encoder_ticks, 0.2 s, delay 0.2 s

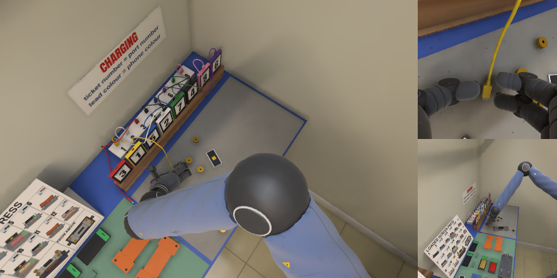R joints -37 133 -15 103 -56 1 -74, 505 -885 847, -22 -54 -81, -93 -14 35, 18, tips 0 -21 158, 15 19 160, -15 20 160. Torso joints 596. Base. Camera 428 -609 1880, -7 -35 -94, -98 19 1
1632,3562,1877,3217,1407,2054,1201,18,0,-21,158,15,19,160,-15,20,160,596,0,0,2048

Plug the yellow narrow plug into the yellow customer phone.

1621,3556,1878,3212,1411,2045,1203,18,0,-21,159,15,20,161,-15,20,161,595,0,0,2048
